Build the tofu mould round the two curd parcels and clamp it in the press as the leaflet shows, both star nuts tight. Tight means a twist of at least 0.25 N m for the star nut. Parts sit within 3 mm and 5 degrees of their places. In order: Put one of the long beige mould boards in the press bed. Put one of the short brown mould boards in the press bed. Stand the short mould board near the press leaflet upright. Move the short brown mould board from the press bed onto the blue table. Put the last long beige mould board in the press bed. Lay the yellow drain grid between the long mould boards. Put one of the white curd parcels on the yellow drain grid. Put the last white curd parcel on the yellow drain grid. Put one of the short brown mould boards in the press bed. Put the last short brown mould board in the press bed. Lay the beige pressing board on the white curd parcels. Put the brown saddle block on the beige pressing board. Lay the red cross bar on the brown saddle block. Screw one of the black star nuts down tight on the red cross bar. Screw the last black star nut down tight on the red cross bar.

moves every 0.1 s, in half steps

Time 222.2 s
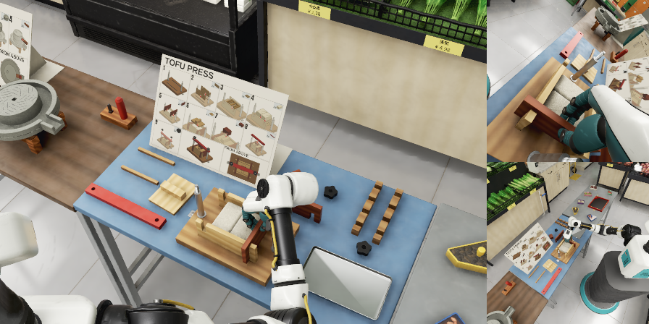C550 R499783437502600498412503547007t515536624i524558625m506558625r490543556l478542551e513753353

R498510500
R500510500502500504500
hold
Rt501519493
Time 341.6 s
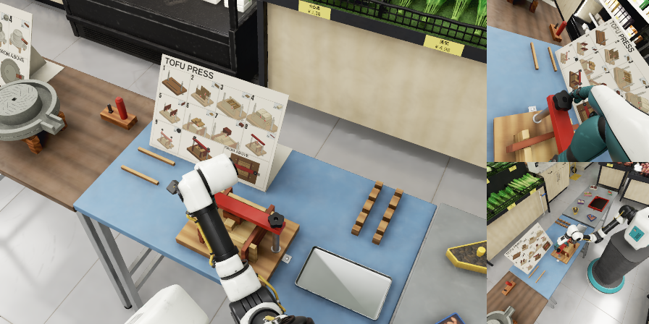C550 R469765451500600500468500595096t515490623i523612621m507610624r490541566l478539559e499763367

R504500450i500488504
R472502453i502488504
R450502460i502492502
R439500479i505501500
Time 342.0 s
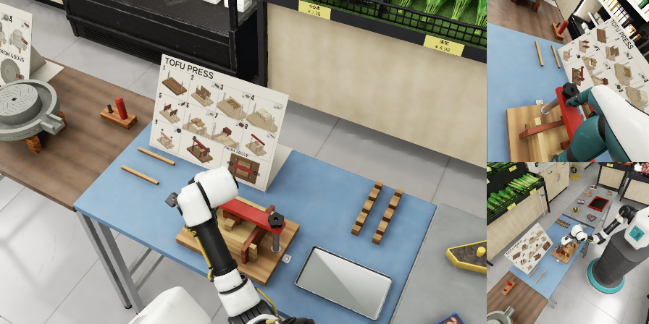C550 R467765442500600500470500595094t515490623i522595627m503603626r490541566l478539559e494766360

R440500497i502507498m503502500
R447502522i502509498m504508499
R460506540i500507498m504517498
R494510550m505525498
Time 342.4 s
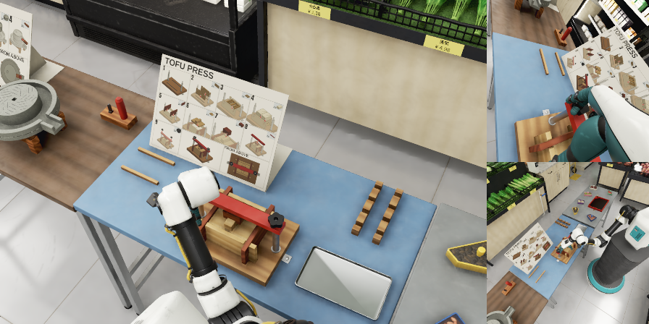C550 R457764443500600501469499595089t515490623i524602625m507585626r490541566l478539559e485762360

R528512551m502530497
R556506539m500521496
R563498519m498508498
R558496491m497495501
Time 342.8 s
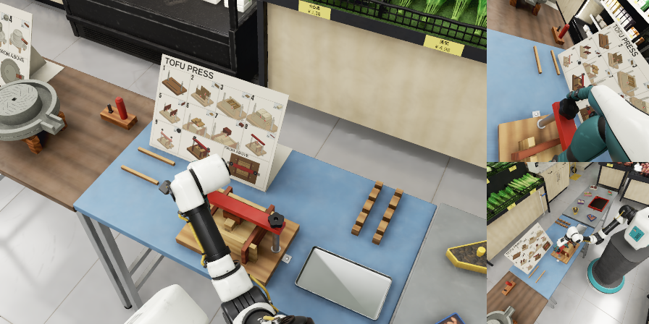C550 R464765452500600500468500595096t515490623i527610622m510616622r490541566l478539559e495761367

R546500468i496492503m496489503
R516502451i498491503
R487502445i500490503m499494501
R458502452i502492502
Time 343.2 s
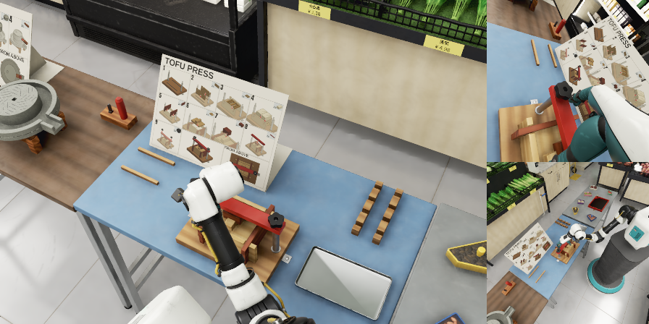C550 R470765444500600500469500595096t515490623i519603625m506605625r490541566l478539559e499765362

R440502463i503497501m500499500
R434500489i505502500
R437502513i502504500
R458504538i501504499m503511499
